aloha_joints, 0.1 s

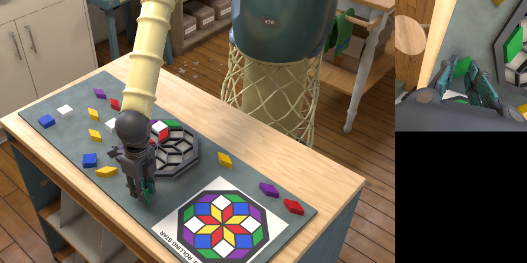R joints 120 -1 3 71 -3 -49 -68, 922 -185 50, -1 1 -100, -95 30 1, 26. Torso joints 655. Base. Camera 1649 229 987, -71 -25 -66, -32 95 -1
[2.094, -0.012, 0.057, 1.245, -0.049, -0.855, -1.193, 0.24, 0.655, 0.000, 0.000, 0.000]

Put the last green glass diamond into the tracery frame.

[2.138, -0.030, 0.037, 1.279, -0.010, -0.864, -1.160, 0.18, 0.655, 0.000, 0.000, 0.000]
